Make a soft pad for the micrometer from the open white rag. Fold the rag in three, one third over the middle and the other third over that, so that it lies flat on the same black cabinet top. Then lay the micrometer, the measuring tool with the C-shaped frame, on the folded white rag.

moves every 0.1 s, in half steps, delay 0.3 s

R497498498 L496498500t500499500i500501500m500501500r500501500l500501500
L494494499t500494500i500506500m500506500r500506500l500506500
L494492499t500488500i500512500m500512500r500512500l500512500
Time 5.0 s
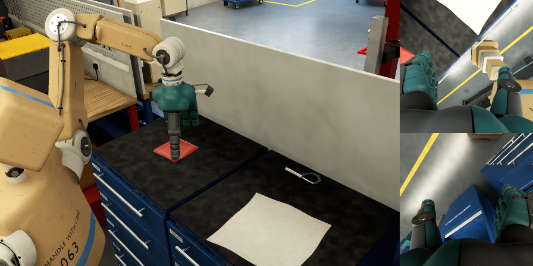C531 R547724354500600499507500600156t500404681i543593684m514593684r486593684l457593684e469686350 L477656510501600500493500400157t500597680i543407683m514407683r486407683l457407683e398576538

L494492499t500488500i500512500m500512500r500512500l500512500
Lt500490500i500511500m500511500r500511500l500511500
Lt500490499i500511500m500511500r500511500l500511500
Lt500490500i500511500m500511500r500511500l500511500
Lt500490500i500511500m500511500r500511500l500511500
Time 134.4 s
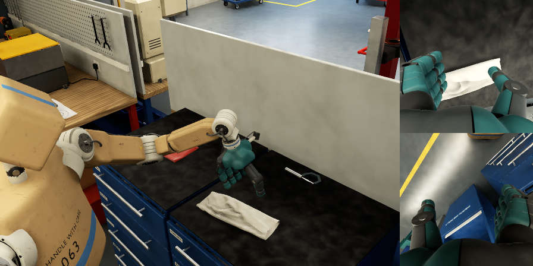C531 R547724354500600499507501600156t500404681i543593684m514593684r486593684l457593684e468687350 L533724531527596502557486419113t500571681i543432684m514432684r486432684l457432684e440695549

L598496507513522475500t500503500i500498500m500498500r500498500l500498500
L598500507514522476500t500507500i500494500m500494500r500494500l500494500
L595502508515520474500t500511500i500490500m500490500r500490500l500490500
L594504507515520474500t500516499i500487500m500487500r500487500l500487500
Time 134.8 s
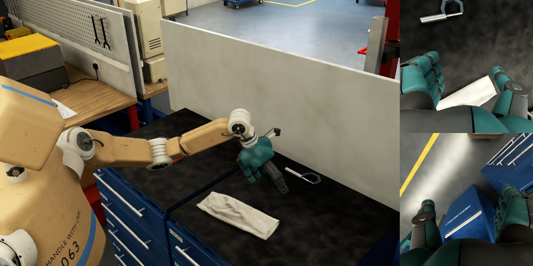C531 R547724354500600499507501600156t500404681i543593684m514593684r486593684l457593684e468687349 L554723533542591501539483410128t500578681i543424684m514424684r486424684l457424684e449694542

L589506506515520474500t500513500i500493501m500493501r500493501l500493501
L590508505516520472500i500495501m500495501r500495501l500495501
L586510507516518472500t500504500i500495500m500495500r500495500l500495500
L579508505514516476500t500502500
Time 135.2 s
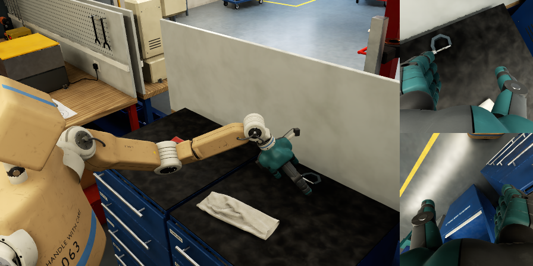C531 R547724354500600499507501600156t500404681i543593684m514593684r486593684l457593684e468687349 L576724535556583501521488403151t500590680i543413684m514413684r486413684l457413684e457693534

L570506504513514478500
L550504502510510483500
L530502501507506488500
L511498497504502493500
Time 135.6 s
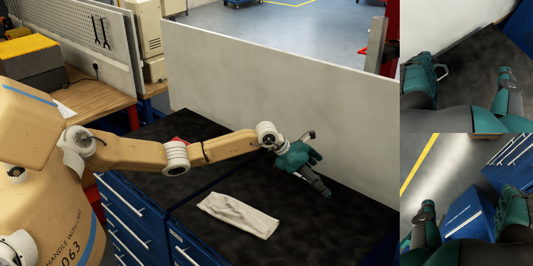C531 R547724354500600499507501600156t500404681i543593684m514593684r486593684l457593684e468687349 L593726537568573500507494400157t500596680i543408684m514408684r486408684l457408684e465690527

hold
hold
hold
L495496497
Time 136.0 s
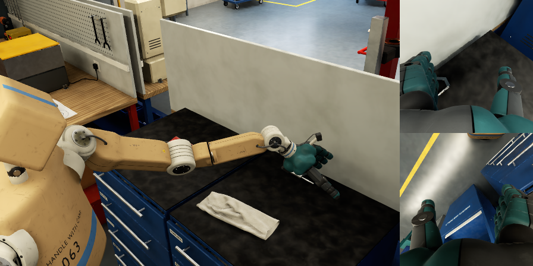C531 R547724354500600499507501600156t500404681i543593684m514593684r486593684l457593684e468687349 L602728538574567500500499400157t500596680i543407684m514407684r486407684l457407684e470686523

L495500497
L495502497
L494506499503498499500
L494506499
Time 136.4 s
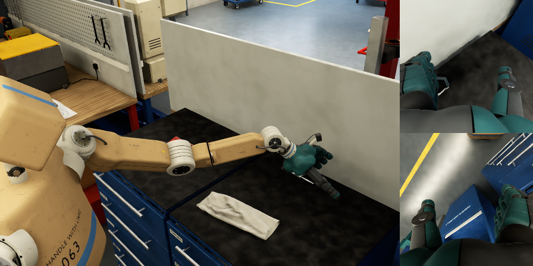C531 R547724354500600499507501600156t500404681i543593684m514593684r486593684l457593684e468687349 L602728538574567500501499400157t500596680i543407684m514407684r486407684l457407684e470686523

L492506498500500500500
L492506498
L492504498
L492506498
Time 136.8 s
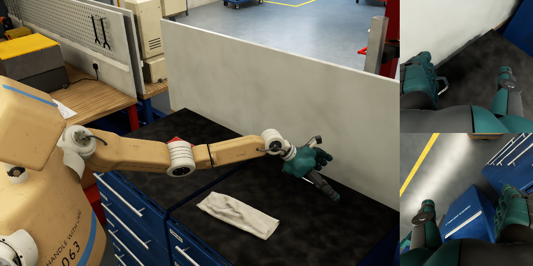C531 R547724354500600499507501600156t500404681i543593684m514593684r486593684l457593684e468687349 L602730538574567501501500400157t500596680i543407684m514407684r486407684l457407684e470687522

L494506499
L493506496
L493504496
L492504498
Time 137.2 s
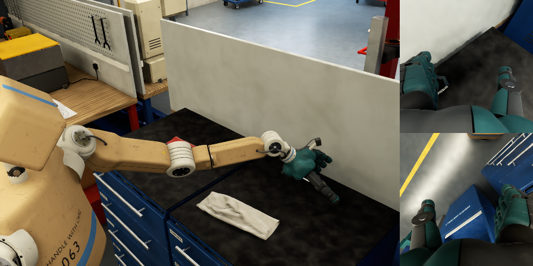C531 R547724354500600499507501600156t500404681i543593684m514593684r486593684l457593684e468687349 L602733538574567501501500400157t500596680i543407684m514407684r486407684l457407684e470687522

L492504498
L493506496
L493506496
L493504496
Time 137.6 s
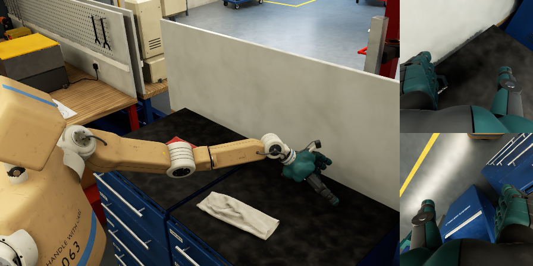C531 R547724354500600499507501600156t500404681i543593684m514593684r486593684l457593684e468687349 L602735538574567501501500400157t500596680i543407684m514407684r486407684l457407684e470687521

L491504495
L491504495
L490492497
hold
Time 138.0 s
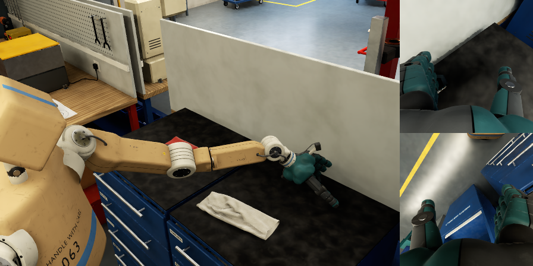C531 R547724354500600499507501600156t500404681i543593684m514593684r486593684l457593684e468687349 L602738538574567501501500400157t500596680i543407684m514407684r486407684l457407684e470687521

hold
hold
hold
hold
